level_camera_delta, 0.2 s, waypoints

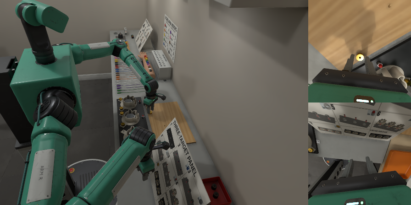R -24 702 418, 0 100 0, 48 0 -88, 38. L 4 875 1004, -1 100 0, -55 0 -84, 34. Base. Camera 900, 2 62 78, 100 -3 0

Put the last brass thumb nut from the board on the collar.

R500500500 L499509498
